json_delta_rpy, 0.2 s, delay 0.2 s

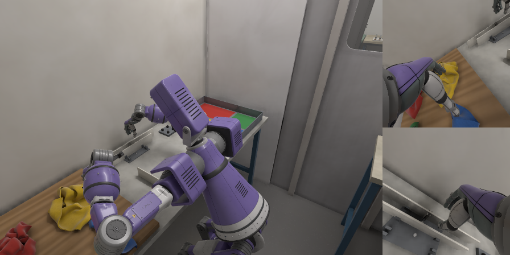R 705 -125 921, -1 0 -100, 100 -4 -1, 41, tips 15 19 124, 21 74 125, 4 75 125, -12 75 122. L 398 329 1022, 0 0 -100, -100 0 0, 96, tips 15 12 123, 21 -106 124, 4 -106 125, -13 -107 122. Base. Camera -371 709 1760, 49 -69 -52, -82 -57 -2

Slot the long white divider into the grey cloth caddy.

{"right": {"position": {"x": 0.9, "y": 0.9, "z": -5.7}, "grip": 0.27, "thumb": {"thumb_x": 0.0, "thumb_y": -1.0, "thumb_z": 0.1}, "index": {"index_x": 0.0, "index_y": -2.8, "index_z": 0.0}, "middle": {"middle_x": 0.0, "middle_y": -3.8, "middle_z": 0.1}, "ring": {"ring_x": 0.0, "ring_y": -3.9, "ring_z": 0.0}}}
